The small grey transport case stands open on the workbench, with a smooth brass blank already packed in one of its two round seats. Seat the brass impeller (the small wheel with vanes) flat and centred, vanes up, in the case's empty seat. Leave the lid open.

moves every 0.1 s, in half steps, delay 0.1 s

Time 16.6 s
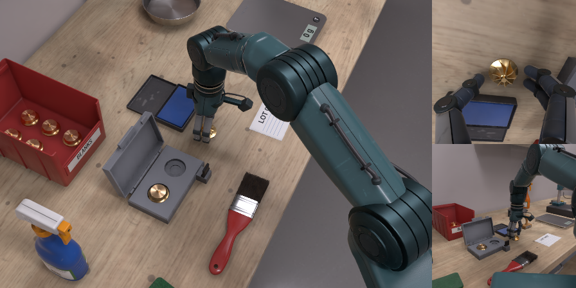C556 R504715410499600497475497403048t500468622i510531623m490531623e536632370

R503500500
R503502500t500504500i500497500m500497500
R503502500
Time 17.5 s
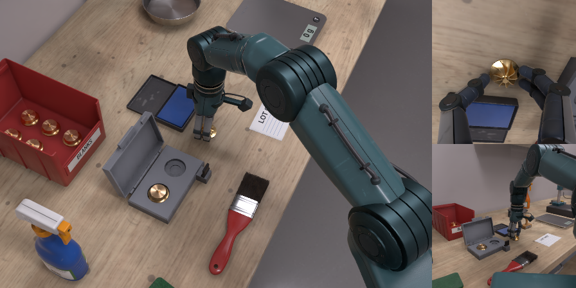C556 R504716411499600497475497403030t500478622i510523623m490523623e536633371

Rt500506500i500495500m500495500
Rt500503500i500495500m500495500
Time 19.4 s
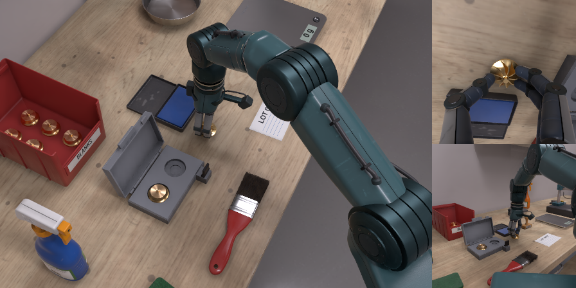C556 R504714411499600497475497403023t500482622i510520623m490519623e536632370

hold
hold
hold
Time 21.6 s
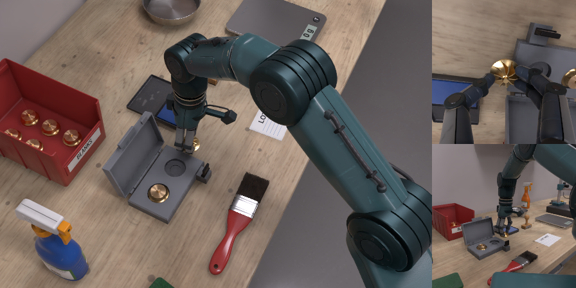C556 R493707393499600497475497403023t500482622i510520623m490519623e531622361

R481498464
R483498467
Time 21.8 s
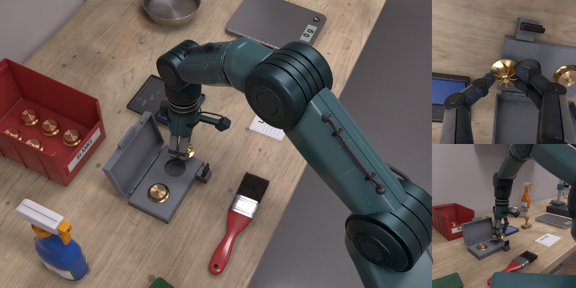C556 R491707390499600497475497403023t500482622i510520623m490519623e530621359

R484498471
R488500476
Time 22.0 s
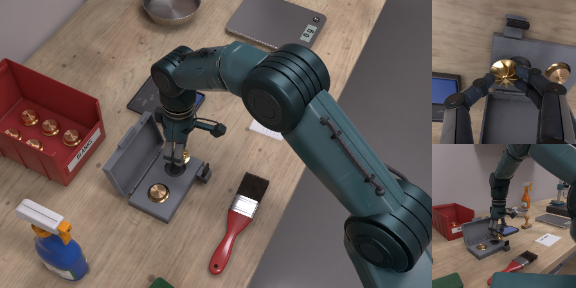C556 R489707387499600497475497403023t500482622i510520623m490519623e529621357

R493498482
R497498487
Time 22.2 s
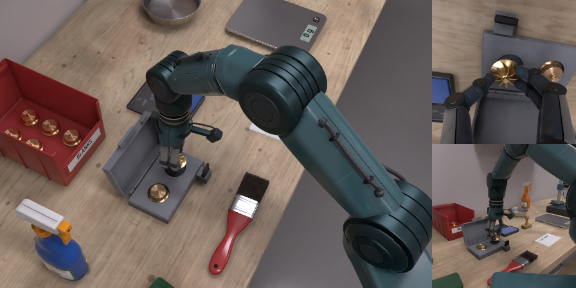C556 R488707385499600497475497403023t500482622i510520623m490519623e528620356

R498498491
hold
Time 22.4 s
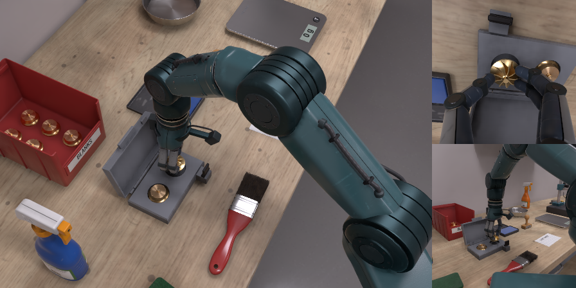C556 R488707385499600497475497403023t500482622i510520623m490519623e528620356

hold
hold
R504502499
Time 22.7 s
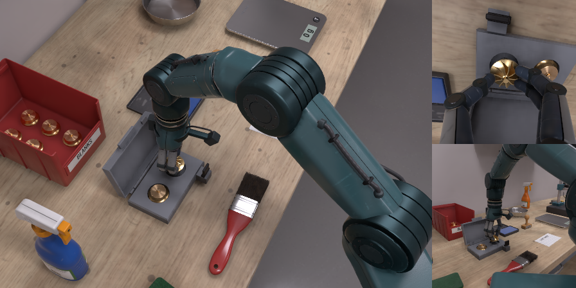C556 R488707385499600497475497403023t500482622i510520623m490519623e528620356

R507506499
R506510501
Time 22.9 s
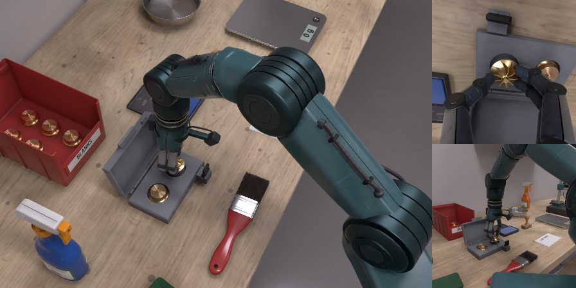C556 R488708385499600497475497403023t500482622i510520623m490519623e528620356

R503510500
R502508499
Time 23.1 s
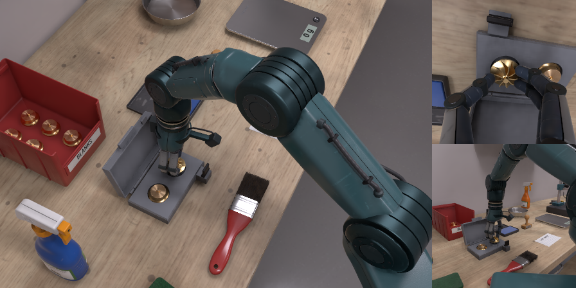C556 R488710385499600497475497403023t500482622i510520623m490519623e527621356

R503506497
hold
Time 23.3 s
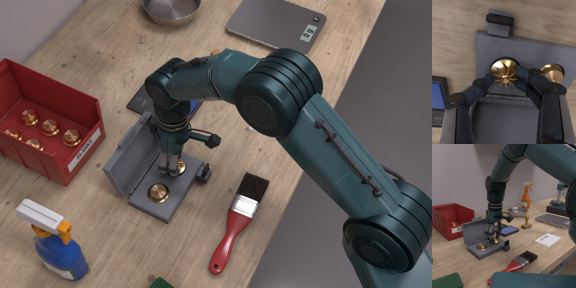C556 R488710385499600497475497403023t500482622i510520623m490519623e527622357

hold
hold
R502498499
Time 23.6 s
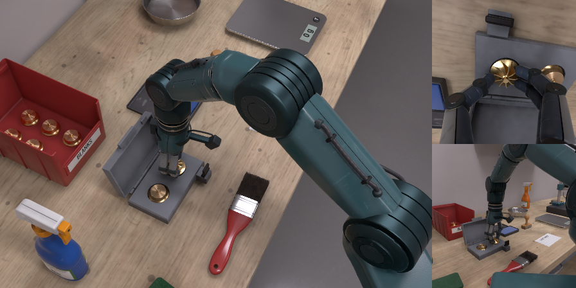C556 R488711385499600497475497403023t500482622i510520623m490519623e527622357

R502500499
R502502499
R502504499
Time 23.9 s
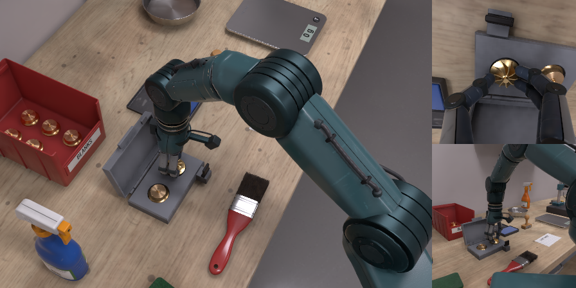C556 R488711385499600497475497403023t500482622i510520623m490519623e527622357

R502504499
R503504497
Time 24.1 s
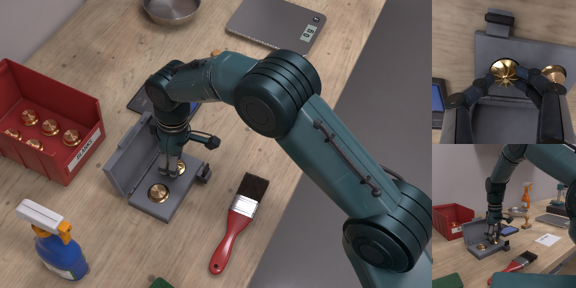C556 R488712385499600497475497403023t500482622i510520623m490519623e527623357

R503502497
hold
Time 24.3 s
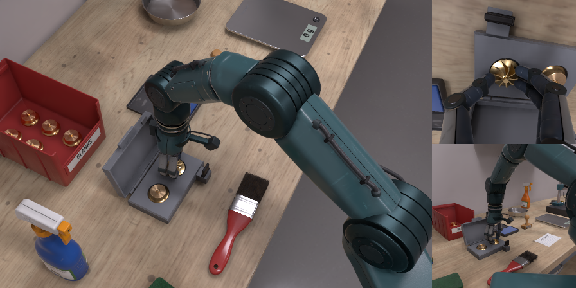C556 R488712385499600497475497403023t500482622i510520623m490519623e527623357

hold
Rt500503499i500497499m500498499
Rt500499500i500499500m500499500
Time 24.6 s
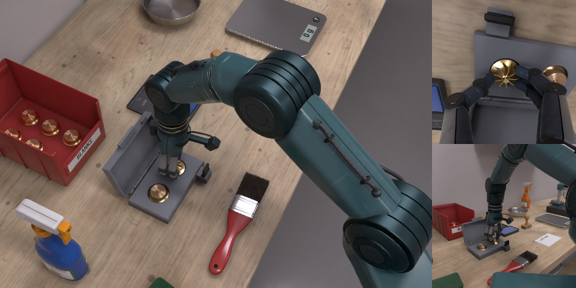C556 R488712385499600497475497403023t500482622i510520623m490519623e526623357

R503500497t500498500i500502500m500501500
Rt500497500i500503500m500503500
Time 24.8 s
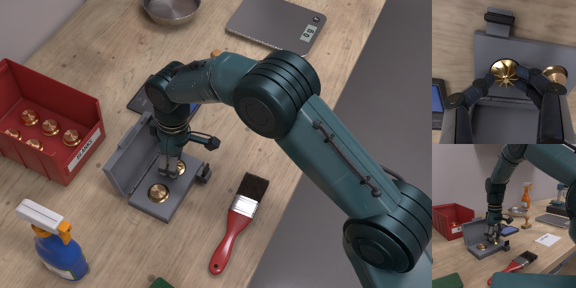C556 R488712385499600497475497403024t500481622i510521623m490520623e526623357

Rt500496500i500504500m500504500
hold
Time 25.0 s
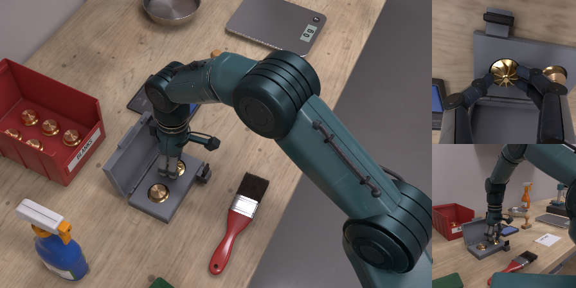C556 R488712385499600497475497403027t500481622i510522623m490521623e526623357

Rt500496501i500501500m500501500
Ri500499500
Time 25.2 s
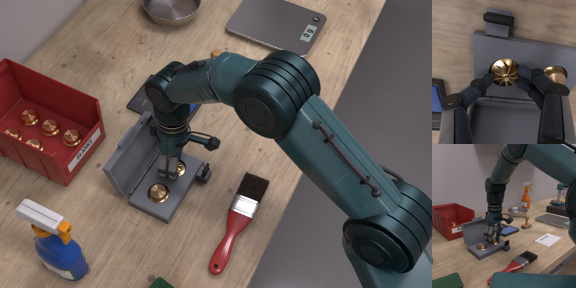C556 R488712385499600497475497403030t500479622i510524623m490523623e527623357

Rt500491501i500502500m500503500
R502498499t500490501
R502494499t500489500i500504500m500504500
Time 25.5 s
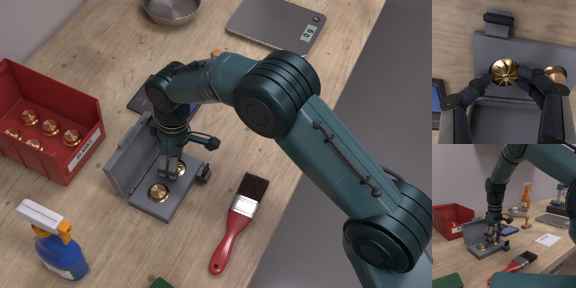C556 R488712385499600497475497403039t500472622i510525623m490525623e527623357

R502488499t500492500
R503478497t500498500i500503500m500503500
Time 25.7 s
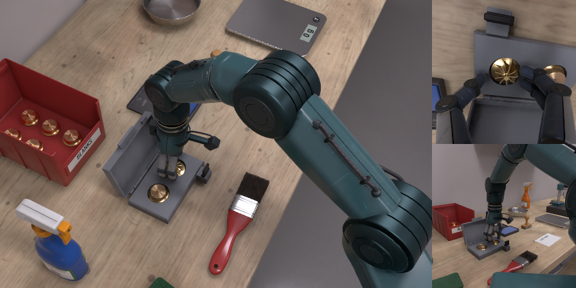C556 R488710385499600497475497403045t500467622i510527623m490527623e527622357

R503468497t500502500
R506460498t500501500i500503500m500504500
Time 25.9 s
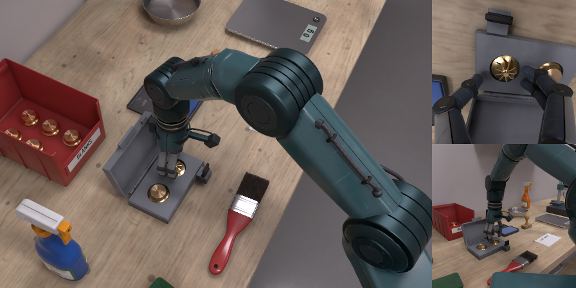C556 R488706385499600497475497403045t500468622i510528623m490528623e528620356

R507452496
R513450494t500496500i500506500m500506500
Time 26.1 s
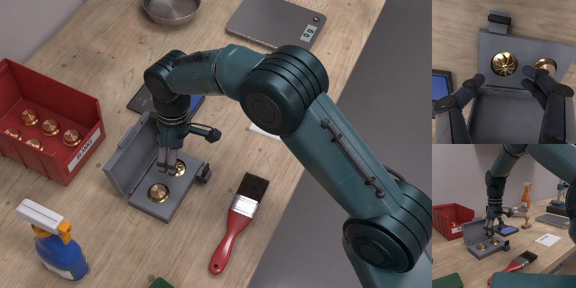C556 R489701384499600497475497403047t500468622i510530623m490530623e529617355

R525450493t500496500
R540454488t500493500i500508500m500508500
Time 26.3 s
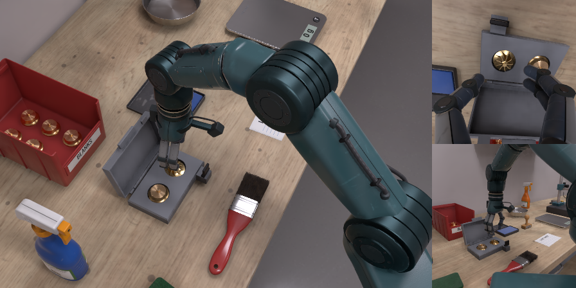C556 R492696384499600497475497403053t500466622i510533623m490533623e532614353

R553456482t500493500i500507500m500507500
R560462479t500493500i500507500m500507500
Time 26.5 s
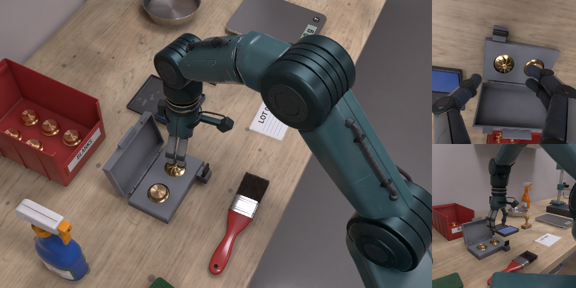C556 R498691382499600497475497403062t500461622i510538623m490538623e537609351

R563470479t500493500i500507500m500507500
R559480483t500493500i500507500m500507500
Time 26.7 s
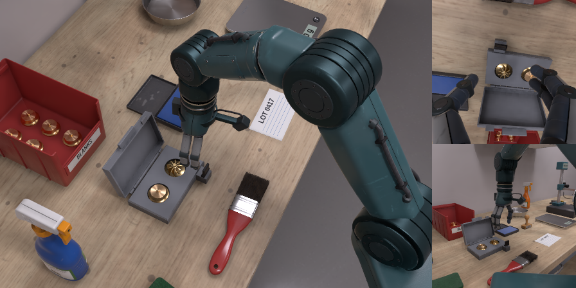C556 R504688380498600498475497403070t500457622i510542623m490542623e543605349

R548488486t500494500i500506500m500506500
R535492489
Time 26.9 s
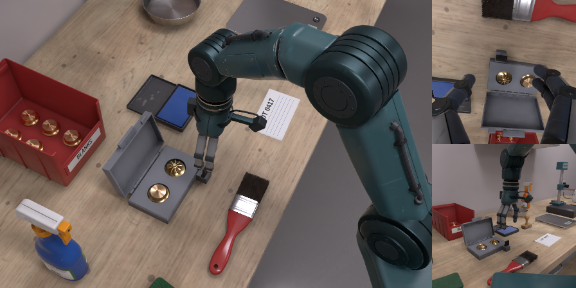C556 R509687379498600497475497403077t500454622i510545623m490545623e548603348

R525494493
R515498496
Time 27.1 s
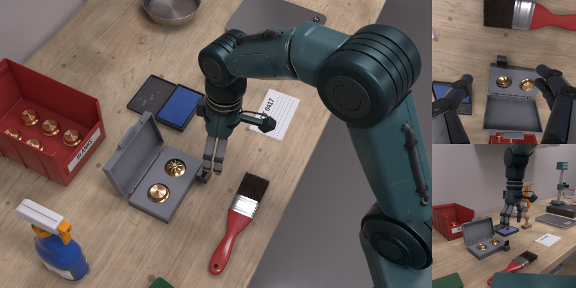C556 R511687378499600497475497403079t500453622i510546623m490546623e550602347

hold
R503498497
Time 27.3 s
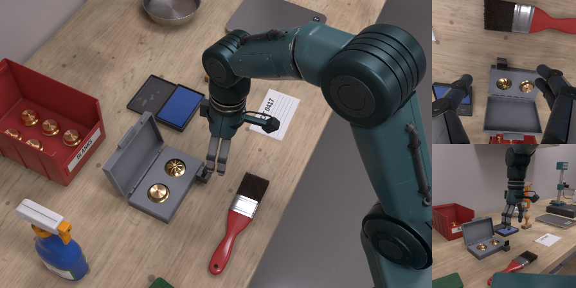C556 R511687378499600497475497403079t500453622i510546623m490546623e550602347

R503498497
hold
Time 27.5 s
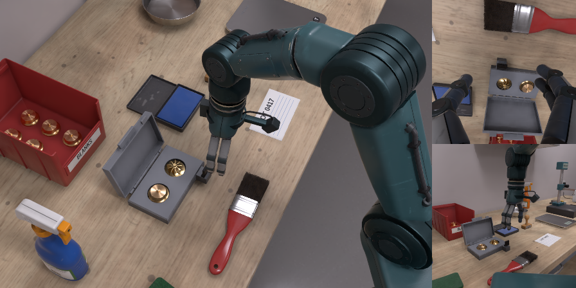C556 R511687378499600497475497403079t500453622i510546623m490546623e550601347

hold
hold
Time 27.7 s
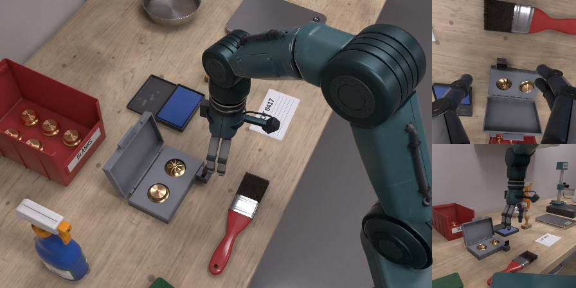C556 R511687378499600497475497403079t500453622i510546623m490546623e550601347

hold
hold
